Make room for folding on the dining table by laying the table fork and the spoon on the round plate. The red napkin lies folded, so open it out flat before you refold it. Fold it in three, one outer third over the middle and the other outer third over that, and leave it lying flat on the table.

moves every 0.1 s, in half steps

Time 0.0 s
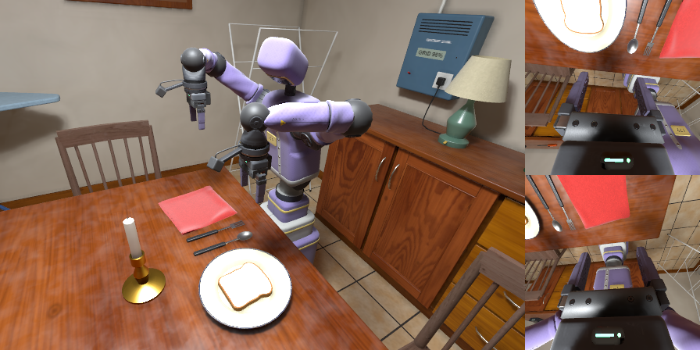C531 R454578452500600500449500586068e461541507 L500594385500600500449500586068e556546398

R501500504 L502498503
hold
L508500497498496501500
L517500487497490502500
R502498503 L530502477497484502500e518504501
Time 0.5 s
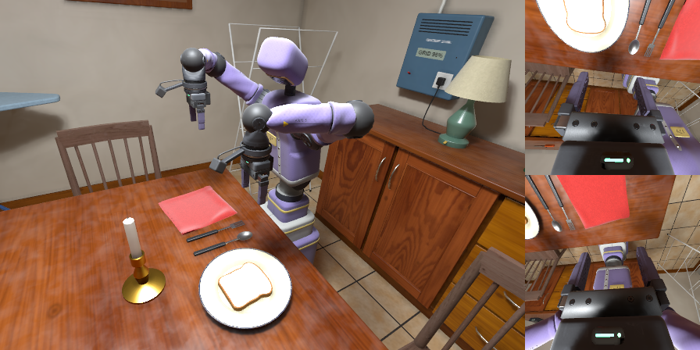C531 R454578452500600500449500586068e461541507 L502594384499600499446500584068e558547398

L541508471498478504500e527508502
L548514468498474504500e534518499
L553520467499472506500e539526498
L555532470502470506500e542534498
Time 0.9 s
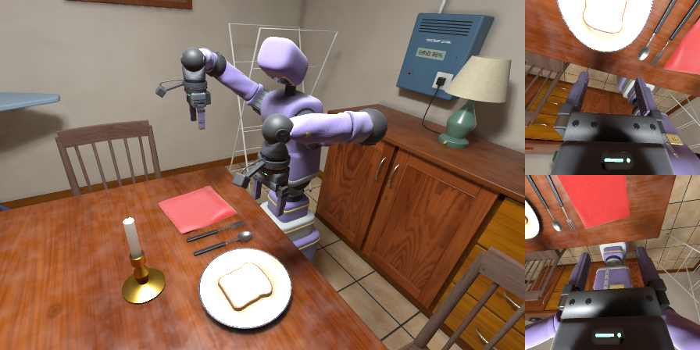C531 R454577452500600500449500586068e461541507 L510597377496600498433499574068e567552398

L553544477503468508500e539542498
L543556487506470508500e536552498
L529566498510476507500e522562493
L509576511512482506500e511566491
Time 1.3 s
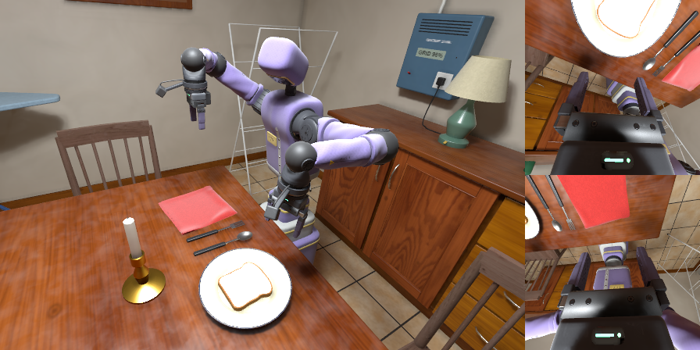C531 R454577452500600500449500586068e461541507 L520607372490599502419491558068e575564397

L487580525512488506500e499576488
L466574538510496507500e485582487
L445566550509504508500e469578486
L426556557505512506500e451572485
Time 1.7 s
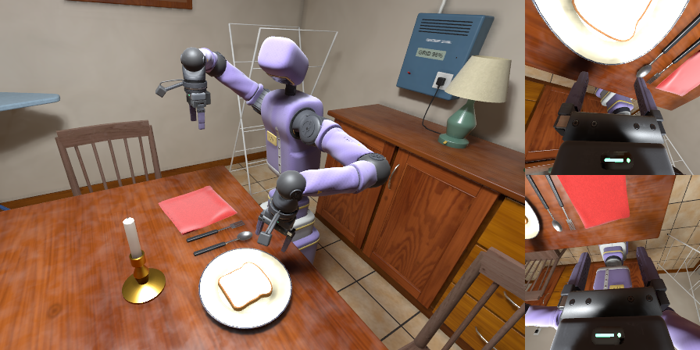C531 R454577452500600500449500586068e461540507 L513627379484598511416481551068e573579395

L411540561499518506500e431556483
L406524565495522506500e422538484
L409510565489524506500e419520487
L417500559485526504500e420508491
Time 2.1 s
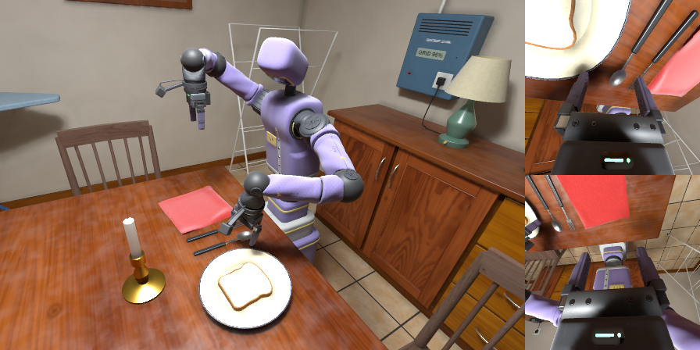C531 R454578452500600500449500586068e461541507 L493633392483598511426480564068e557588392

L425492553481526505500e422496494
L435488547478526504500e428486498
L445484540476522506500e437482500
L456482531478518504500e444478503
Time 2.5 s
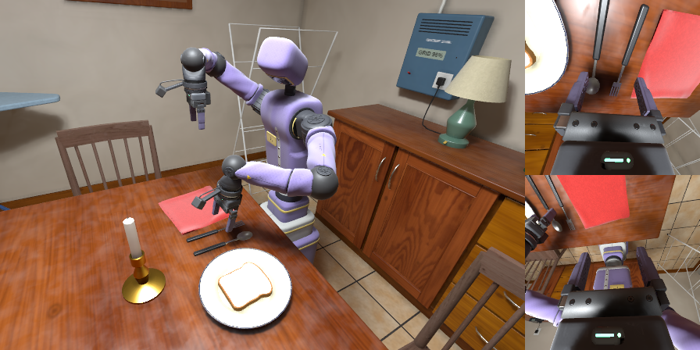C531 R454578452500600500449500586068e461540507 L478632403481598498440490579068e542585391

L467484523480516503500e457474503
L475486517482514503500e464480505
L484488512488508501500e475486504
L490492507494504502500
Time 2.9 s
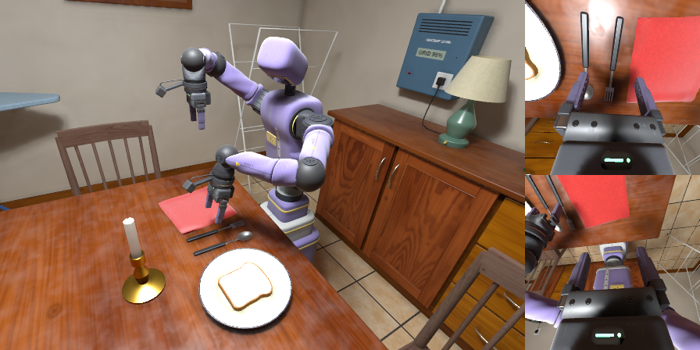C531 R454578452500600500449500586068e461540507 L472629406478597488448499585068e535581392

hold
hold
hold
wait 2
L502498506
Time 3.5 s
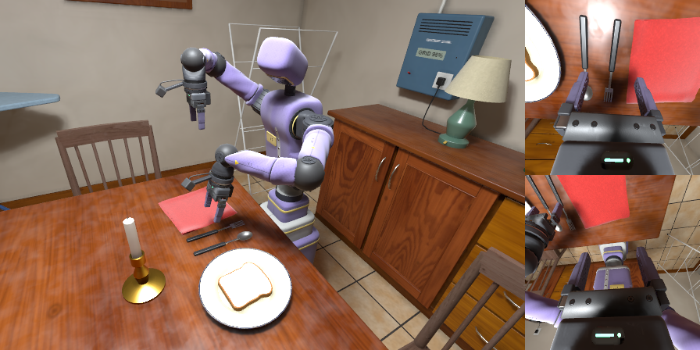C531 R454578452500600500449500586068e461540507 L471629406478597487449499586068e535580392

L502496506
hold
L502498503
hold
L501502502499500498468
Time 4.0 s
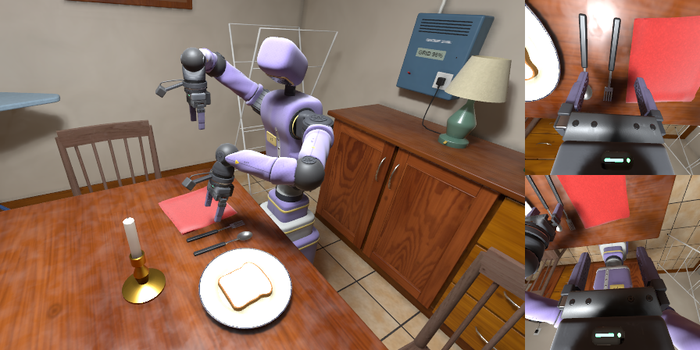C531 R454578452500600500449500586068e461541507 L472629407478597487449500586068e535580392

L501526504
L500556507497500500500
L502566506
L502562503
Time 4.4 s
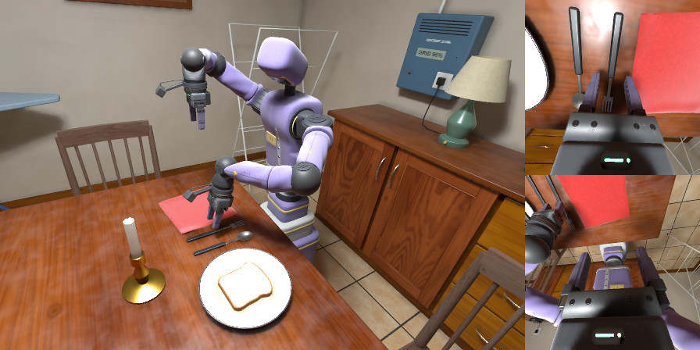C531 R454578452500600500449500586068e461541507 L472640407478597486449501586036e533585393

L502554503
L501542504
L501522502
hold
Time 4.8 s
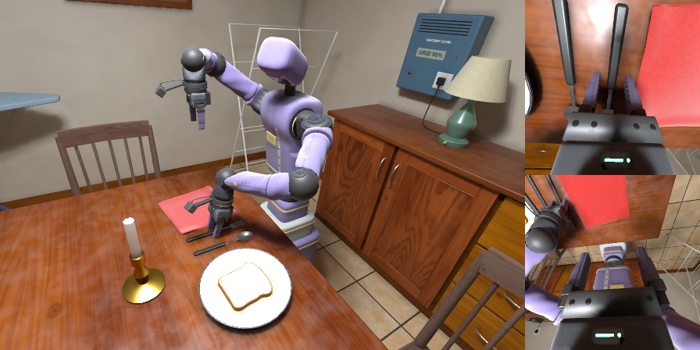C531 R454578452500600500449500586068e461540507 L472648407478597486449501586036e533589394

L501498502
hold
hold
L502502503
L502504503
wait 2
L501500502
L501498502500500500464
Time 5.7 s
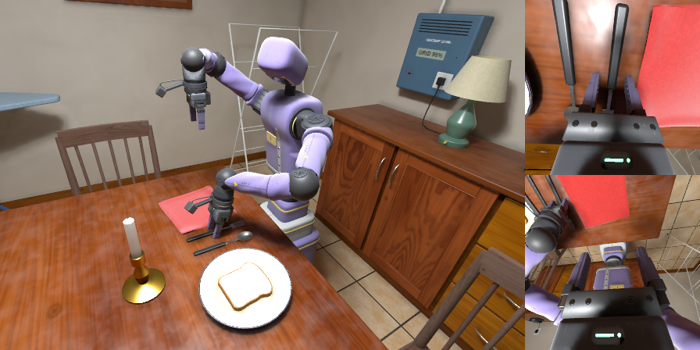C531 R454578452500600500449500586068e461541507 L472648407478597486449501586036e533590394

hold
L502496503
hold
hold
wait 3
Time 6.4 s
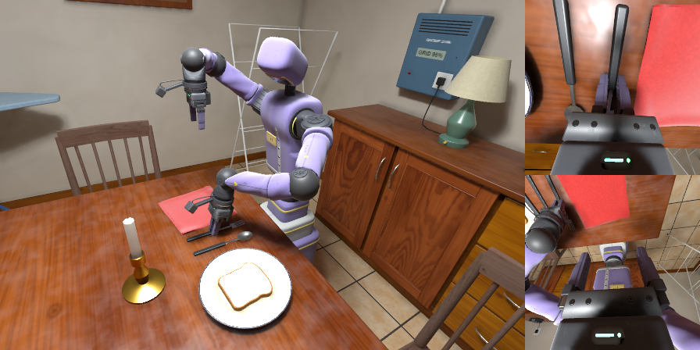C531 R454578452500600500449500586068e461540507 L472648407478597486449501586013e533589394

L501456502
L505418496e505460491
L518420474e523456487
L533440447
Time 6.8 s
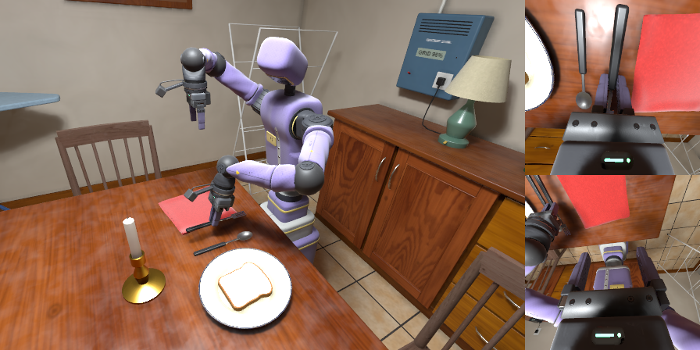C531 R454578452500600500449500586068e461540507 L473636405477596486449500586013e536583392

L542464427499498498500
L548486418499496498500
L549496417500496500500
L551498415
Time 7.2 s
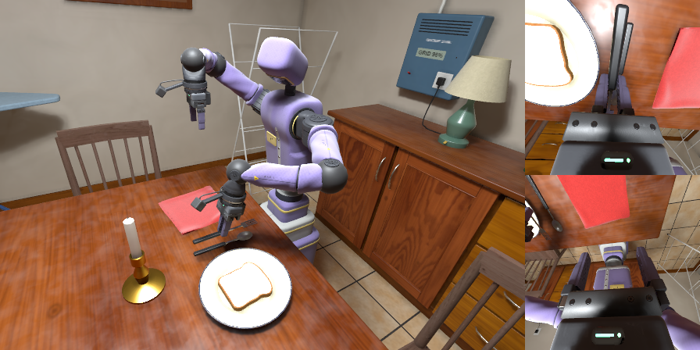C531 R454578452500600500449500586068e461541507 L483631387478597486447500585013e549580390

L552498417497496500500
L552498417
L551498418499496498500
L549498417
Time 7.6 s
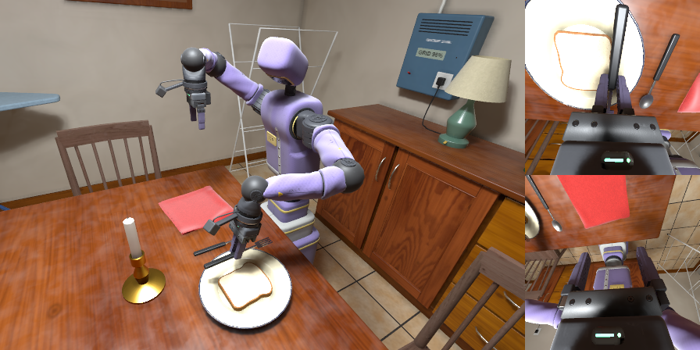C531 R454577452500600500449500586068e461541507 L494631368479597486445500584013e558579391

L551498415498496501500
L551502418
L543520429
L534540446499498498500
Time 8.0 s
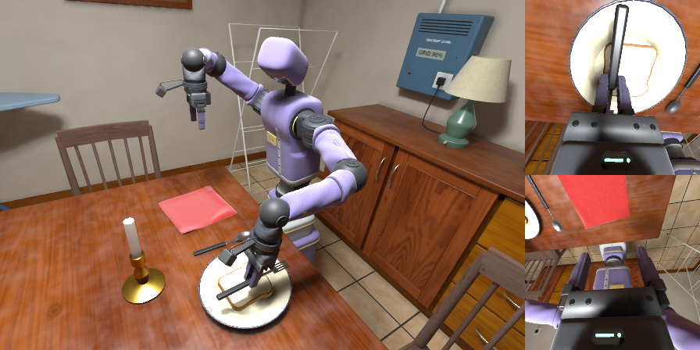C531 R454577452500600500449500586068e461541507 L504633350478597486444500583013e559580391

L521548471
L507544492
L501526502
L501508504
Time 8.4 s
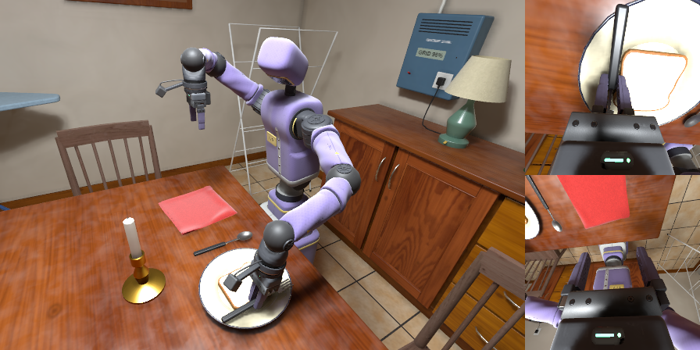C531 R454578452500600500449500586068e461541507 L506642345479597485443500582013e556583391

hold
hold
L501498504500500500513
hold
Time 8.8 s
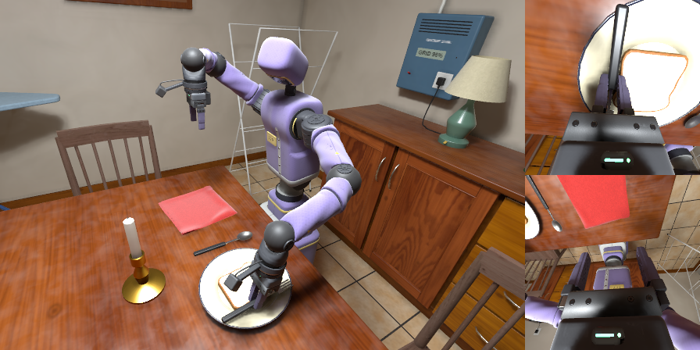C531 R454578452500600500449500586068e461541507 L506643345478596485443500582017e557583391

hold
hold
hold
hold
hold
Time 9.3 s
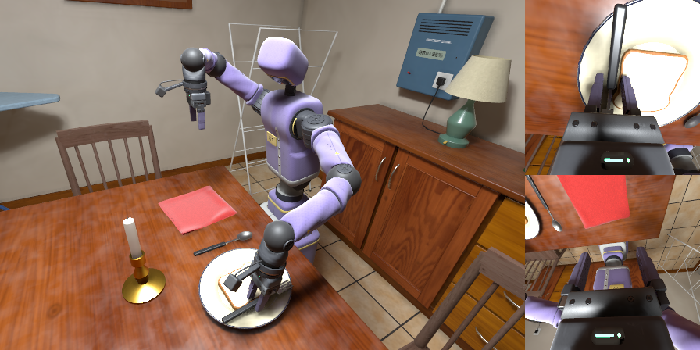C531 R454578452500600500449500586068e461541507 L506643345479597485443500582026e557583391

hold
L501496504
hold
hold
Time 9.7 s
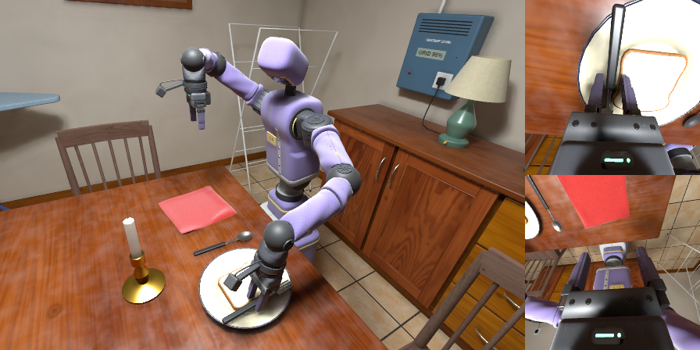C531 R454577452500600500449500586068e461541507 L506642346479597485443500582026e557583391

hold
hold
hold
hold
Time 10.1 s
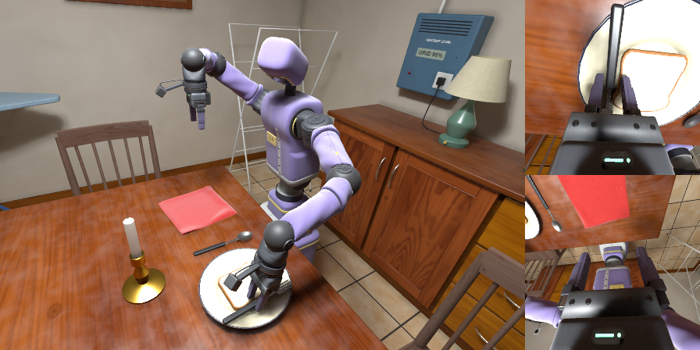C531 R454578452500600500449500586068e461541507 L506642346479597485443500582026e557583391

hold
hold
hold
hold
hold
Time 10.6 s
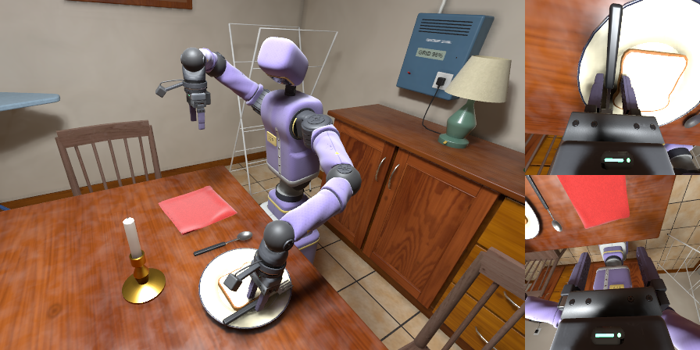C531 R454578452500600500449500586068e461541507 L506642346479597485443500582026e557583391

L497456510e498482497
L493420520
L477436548
L460470576500504500500
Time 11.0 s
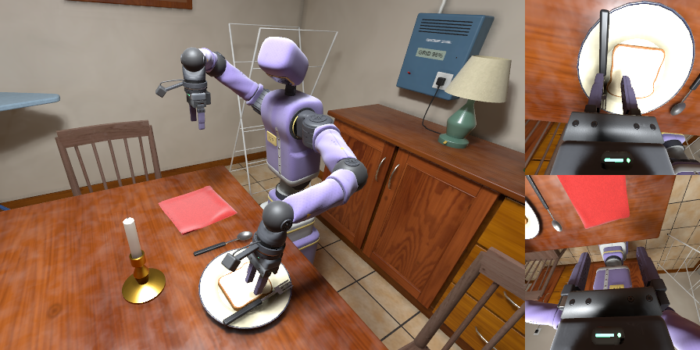C531 R454577452500600500449500586068e461540507 L504631350479596484443501582026e560579391

L452490588500506500500
L450498592502504499500
L450500592502504499500
L451502593500506500500
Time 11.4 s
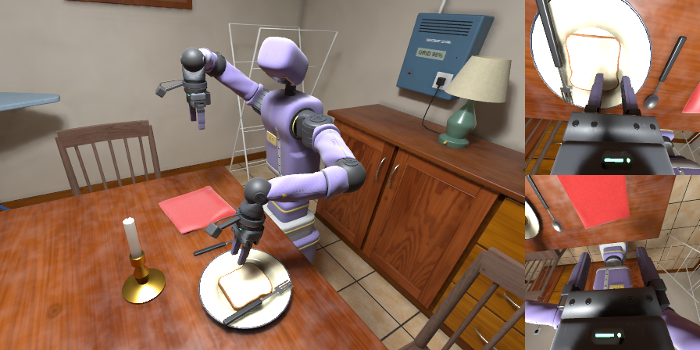C531 R454578452500600500449500586068e461540507 L493630369479597485446501584026e558579391

L451504593501506502500e459504496
L451510593503504500510e449504496
L454520591e446510499
L458528583
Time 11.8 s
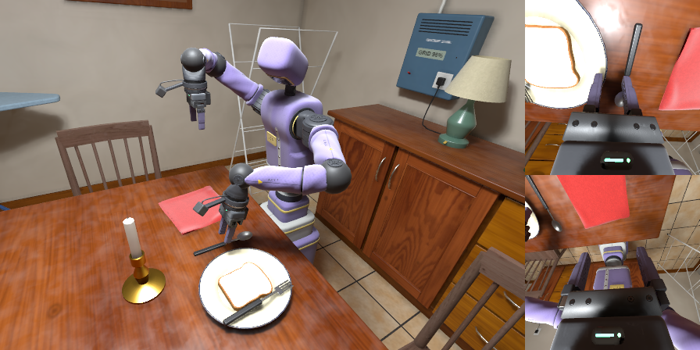C531 R454578452500600500449500586068e461541507 L482633389478597486448501586035e548581390

L475520552
L493506520
hold
hold
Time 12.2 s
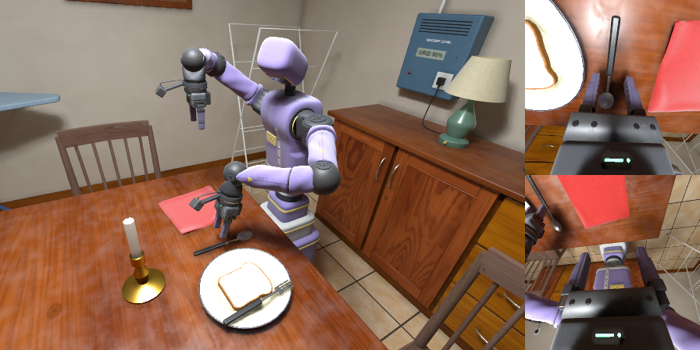C531 R454577452500600500449500586068e461540507 L479636395478597486448501586036e544582390

hold
hold
L500532500
L499562496
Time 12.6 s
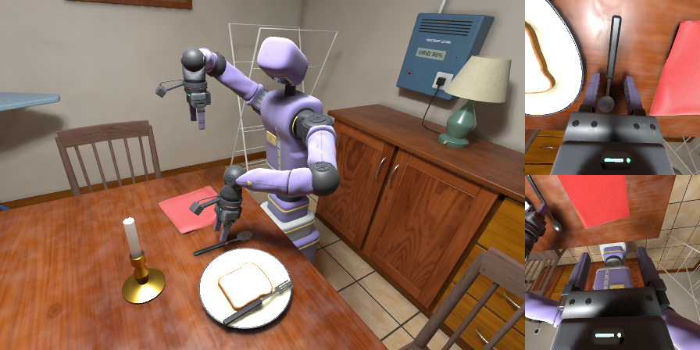C531 R454577452500600500449500586068e461540507 L479641395478597486448500586036e544583391

L500556497
L501536502
L502518503
hold
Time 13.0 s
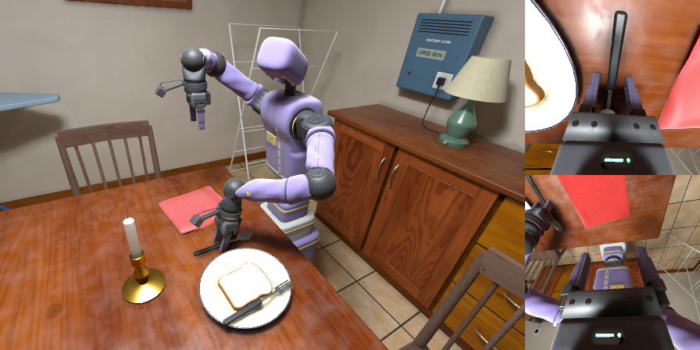C531 R454578452500600500449500586068e461540507 L479648394478597486448500586036e543587391

hold
hold
L500498503500502500464
hold
hold
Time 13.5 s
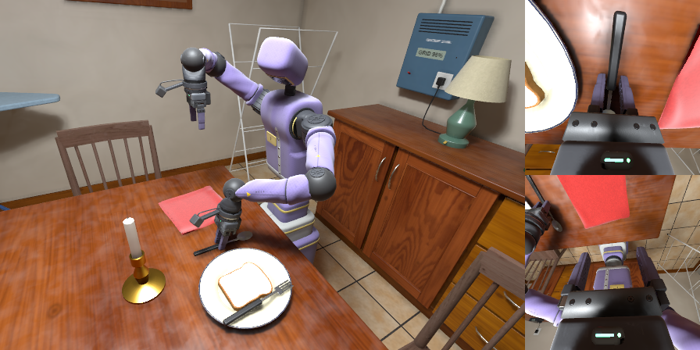C531 R454578452500600500449500586068e461540507 L479648394478597487449500586014e543587391

hold
hold
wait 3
R502526496500516500500 L503460500
R501554489500530500500 L505424496
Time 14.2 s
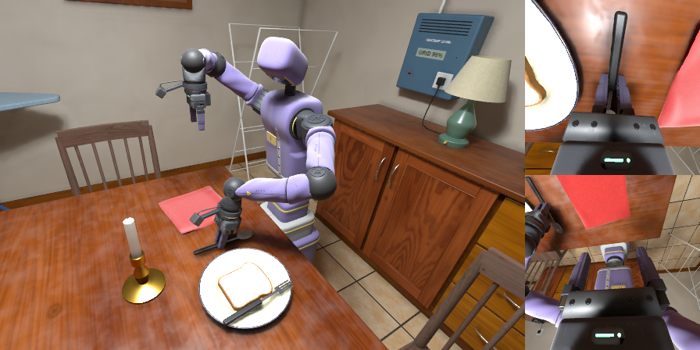C531 R454580451500600500453500588068e460541507 L479645394478597487449500586013e543586391

R502564486500534500500 L515428473500496500500
R503562488498534501500 L524448449500494500500
R503562488498536501500 L532470430499494498500
R503562488499536498500 L535492425497494500500
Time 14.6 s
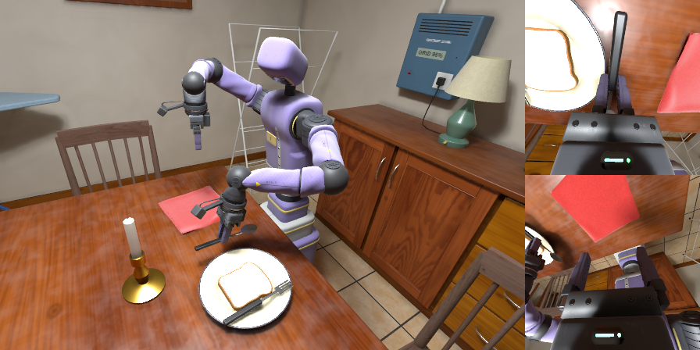C531 R454594447500600500478500598068e458546504 L483633383479597486446500584013e550581390

R500562487499534498500 L532516433498494501500
R501562489498534501500e499520476 L524534446500494500500e501504502
R501562489498534501500 L515540471
R503560488500534500500 L507534492
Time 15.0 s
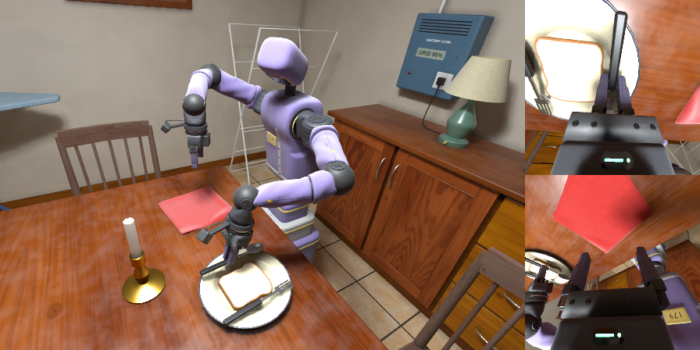C531 R454608444500600500505500600068e457550500 L488640371479597486443500582013e552582390

R503560488500536500500 L501520502
R500562487498536501500
R500562487498534501500
R502560486498534501500
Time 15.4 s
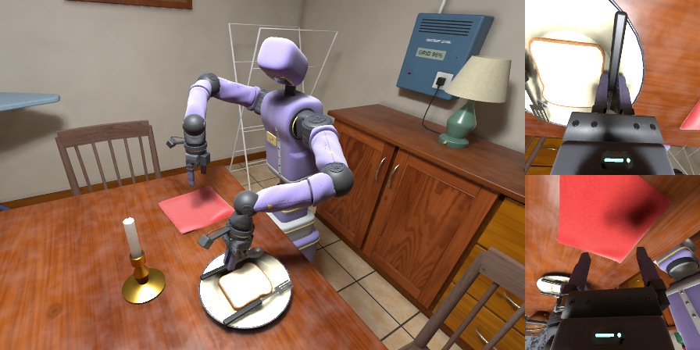C531 R455623440500600501532499595068e457557494 L488642371479597485443500582013e552583390

R502560486498534501500
R503558488498532501500
R502534493498520501500
hold
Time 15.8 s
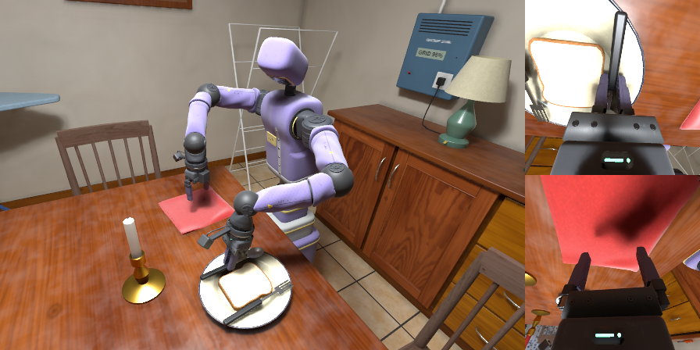C531 R455634437499600501552500586068e458564489 L488642371479597485443500582013e552583390

hold
hold
R501498504
hold
L501500504499500498513
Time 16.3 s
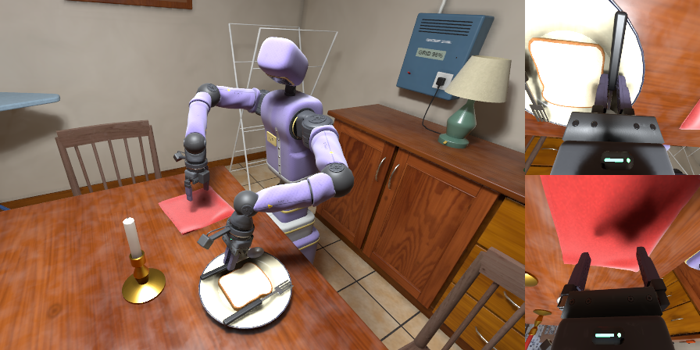C531 R455634437499600500552500586068e458563489 L488642371479596485443500582013e552583390

hold
L502498503500500500500
hold
hold
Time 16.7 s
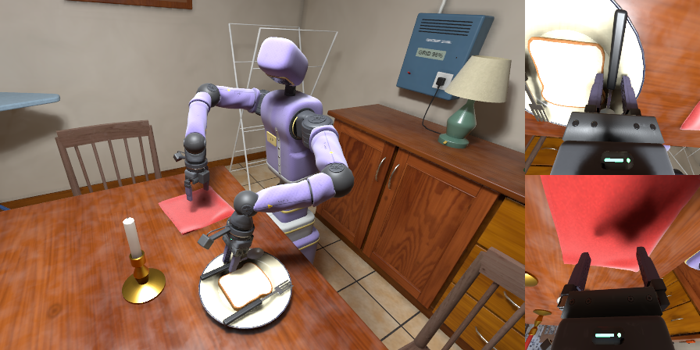C531 R455634437499600500552500586068e458563489 L488642371479597485443501582026e552583390

hold
hold
R502538503 L498456504
R502576503 L495420509500502500500
R501572504 L488434517500512503500
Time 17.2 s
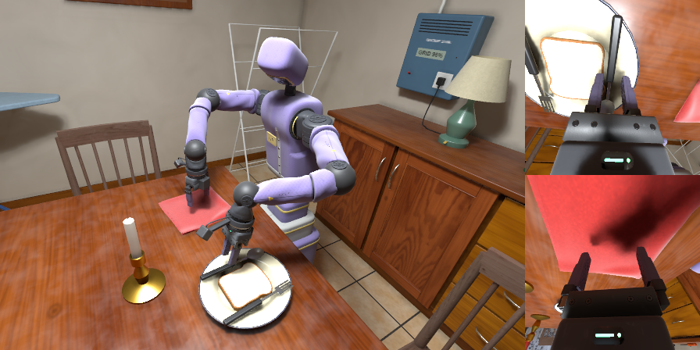C531 R455643437500600501552500585068e458569487 L488634372479597485444501583026e553580390

R501548504 L481462522500524503500
R502524503e507516490 L478482524501530504500
R502506503499498498500 L477492526500532507500
R502506509499486498497 L475496527499534506500
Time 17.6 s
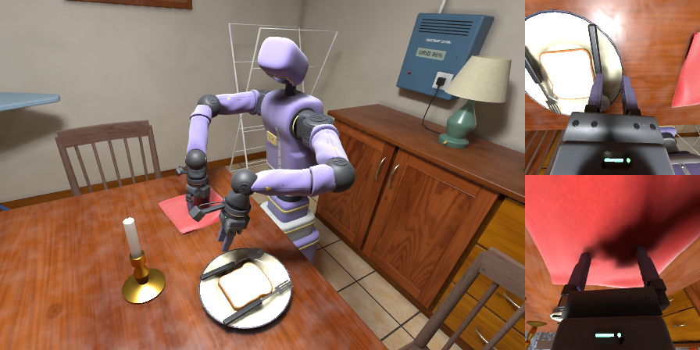C531 R455648437500600500551500586068e458572486 L483629376472596490462499592026e552579390

R502506516500472500500 L472498529499534506500
R506506521500466500500 L472498532500534507500
R504506522500464500500 L473498531500534507500
R504506522500464500500 L473500531499534506500
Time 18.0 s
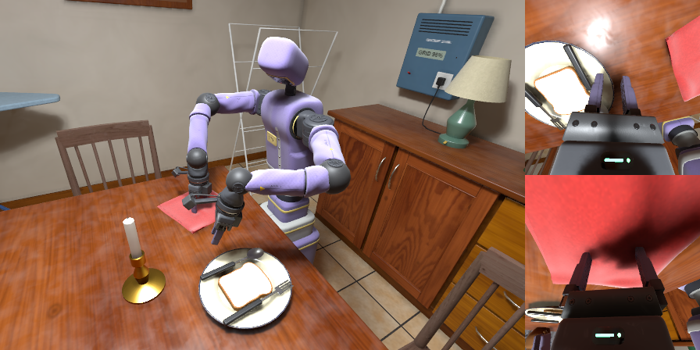C531 R455648440500600500530500595065e457571489 L477629382466594498488497599026e549580390

R504506522500464500500 L473500531499534506500
R504506522500464500500 L473498531500532507500
R504506522500464500500 L475498530500532507500
R504506522500464500500 L476498531499534506500
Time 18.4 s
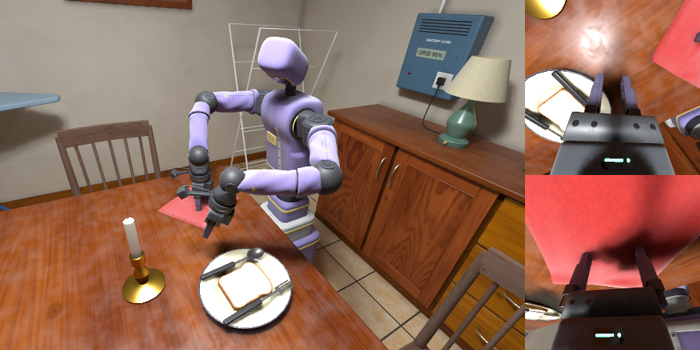C531 R456648444500600500504500600065e455571492 L471629388463593507513497599026e544582390

R503506520500468500500 L476498531498534507500e474500502
R503506513500480500500 L476498531499534506500
R503506508500492500500 L475498530499532506500
L475500530500532507500
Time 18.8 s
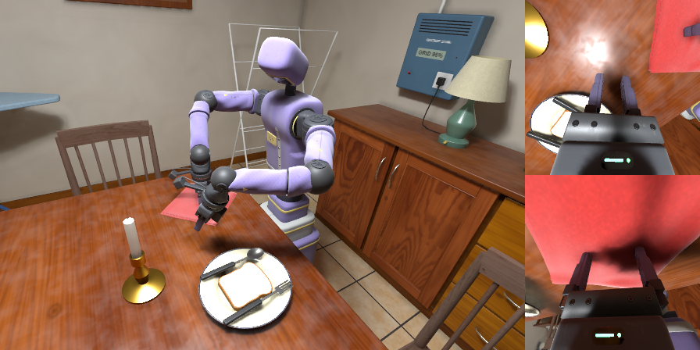C531 R456648446500600500488500599065e454570493 L465629395462591517538499592026e539582391

L478500530500532507500
L487498520500520503500
hold
hold
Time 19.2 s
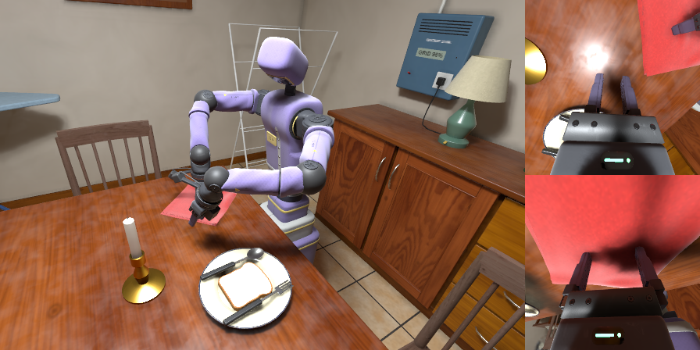C531 R456648446500600500488500599065e454570493 L462629398463590523552500585026e536583392

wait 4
L502500503
hold
hold
hold
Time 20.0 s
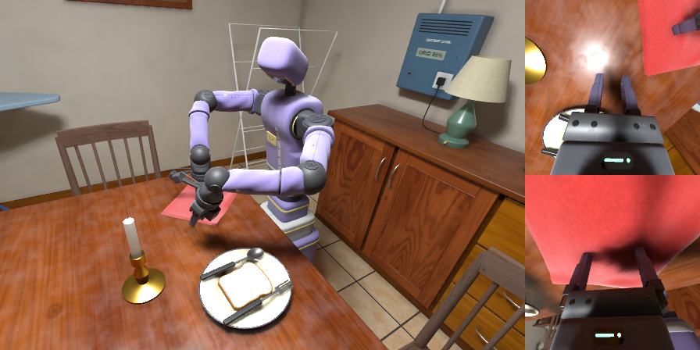C531 R456648446500600500488500599065e454570493 L462630398463590522552500586026e536583392

R494468512500502500500 L484502522
R485436519499506498490 L468508540
R469444532496518495492 L463508546
R454470545495530494483e485484552 L463508546
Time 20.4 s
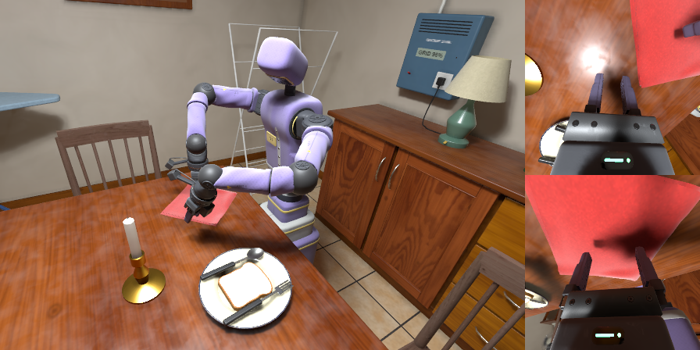C531 R453640448500600499492501600065e452565500 L457631403463590523552500585026e530584394

R445484553494534492500 L463508546
R443488554494534492475 L464508545
R442490555494534492500 L464510545
R440490554495534494484 L465510547
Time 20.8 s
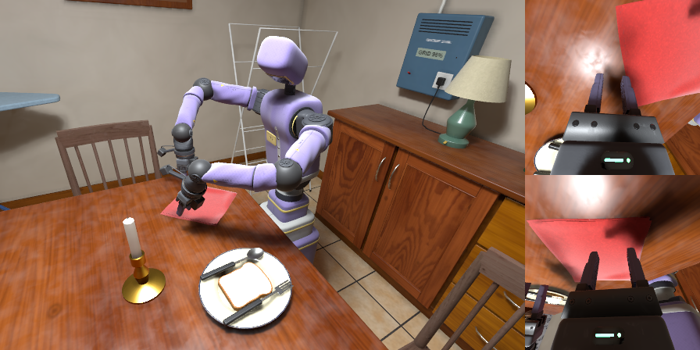C531 R439637461506600492521506598040e449564514 L447634414463590522552500586026e521586398

R440490554495534494500 L465510547
R440490554494534492492 L464508545e455502530
R440490554494534492500 L464508545
R445490550494530495500 L465508542
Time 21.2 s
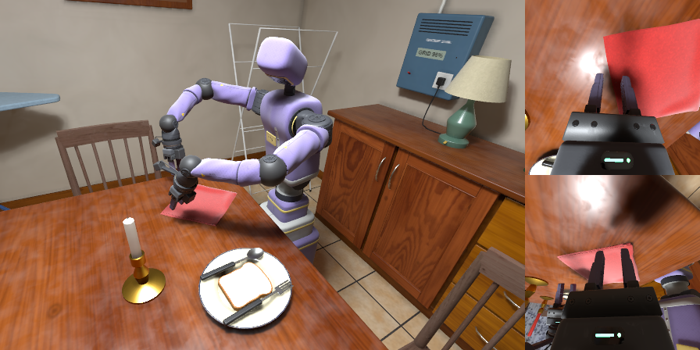C531 R425635473510598486546508588024e449567525 L439636424463590522552500586026e512587404

R469492532498518497500 L466508544500500503500
R493496510500506500500 L469508542
L483504523
L498500507
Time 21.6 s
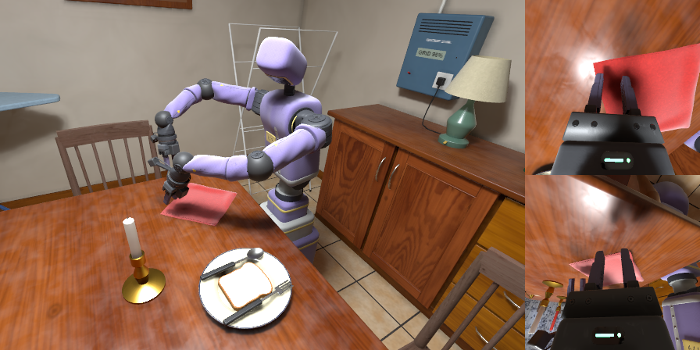C531 R421634477510598483554509584024e449568527 L432638432462590522552501585026e505588411

hold
R504498499
hold
hold
R507498500
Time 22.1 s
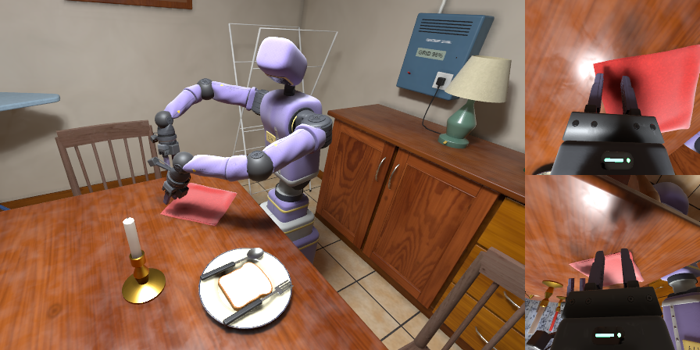C531 R421634477510598483553509584024e449567527 L432638432462590522552501586026e505588411

R507496500 L506498498
hold
hold
hold
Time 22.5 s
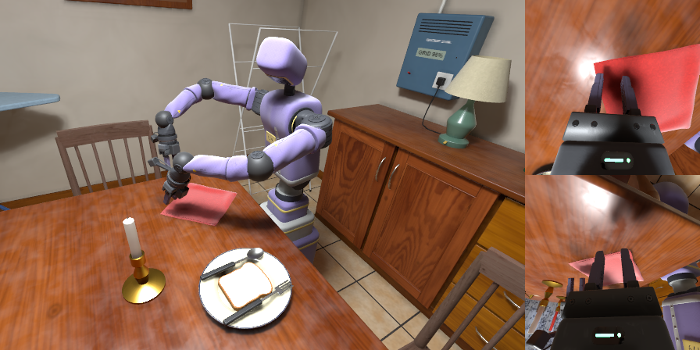C531 R421634477510598483553509584024e449567527 L432638432462590522552501586026e506588411

L504526502
L504550505
L502546506
L504528502
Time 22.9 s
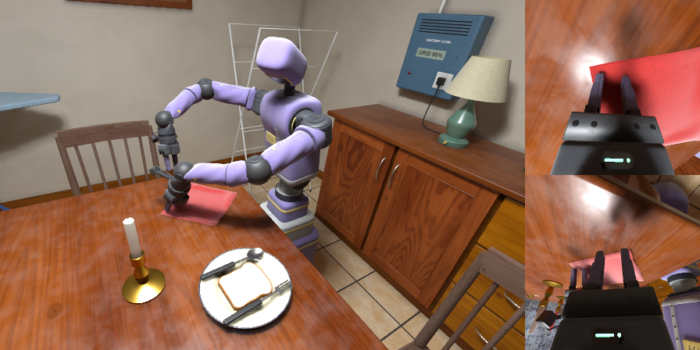C531 R421634477510598483553509584024e449567527 L432647433462590522552501586026e505592413

hold
L504500499500500500497
L504502499
hold
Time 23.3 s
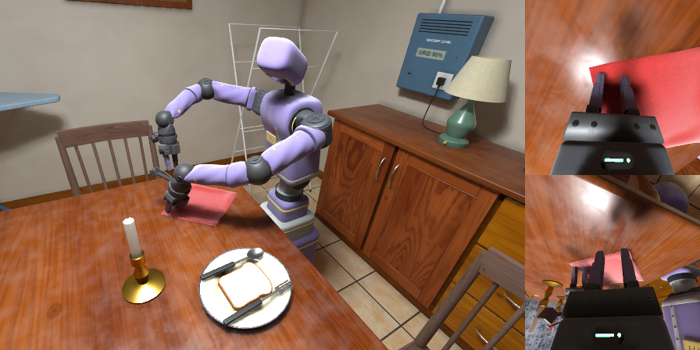C531 R421634477510598483553509584024e449567527 L432648433462590522552501585023e505593414

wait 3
L506496501
L506492501
hold
L504498502
